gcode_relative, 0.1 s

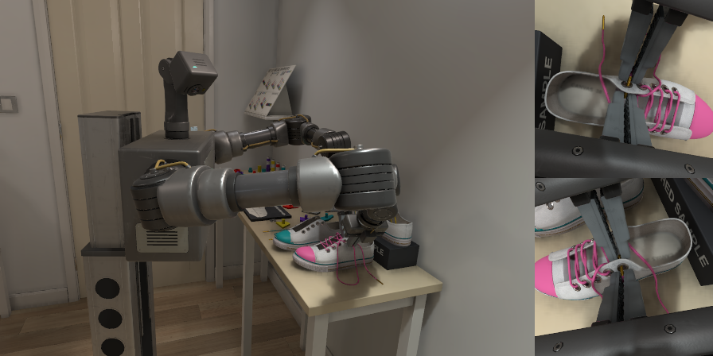R 548 -13 91, -8 60 -80, 99 14 0, 3. L 542 27 92, 6 -39 -92, -99 -17 1, 3. Base. Camera 228 -906 507, 7 97 -25, 100 -6 4

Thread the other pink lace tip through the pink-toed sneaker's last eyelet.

T1 G91 G1 X0.0 Y0.0 Z0.0 A0.0 B0.0 C0.0 S18.4
T2 G91 G1 X0.0 Y0.0 Z0.0 A0.0 B0.0 C0.0 S6.1
